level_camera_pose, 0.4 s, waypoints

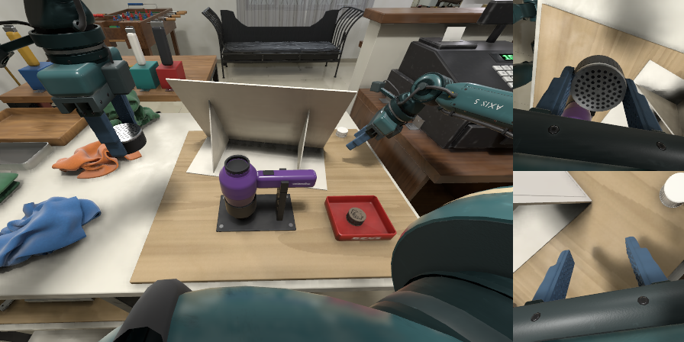R 302 364 507, -41 86 30, 61 2 79, 62. L -222 197 283, -1 100 0, -10 0 99, 56. Base. Camera 451, 0 70 71, 100 0 0
R575591377459586530561502579062 L444549321499600500490500599056 B500500500

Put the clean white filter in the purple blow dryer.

R579594410473586542585501552062 L444549321499600500490500599047
